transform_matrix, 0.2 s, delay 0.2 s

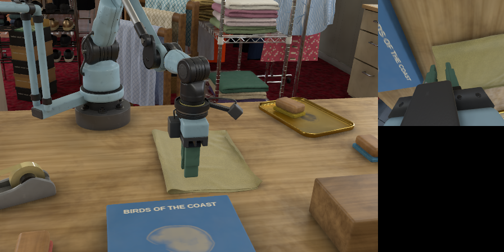R 404 -156 54, 0 1 -100, -70 71 1, 24. Camera 808 -797 495, -49 77 -41, 83 55 4
matrix: -0.710 -0.705 -0.001 0.404 -0.705 0.710 0.007 -0.156 -0.004 0.006 -1.000 0.054; gripper: 0.024

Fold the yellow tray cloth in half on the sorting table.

matrix: -0.710 -0.704 -0.002 0.402 -0.704 0.710 0.002 -0.165 0.000 0.003 -1.000 0.054
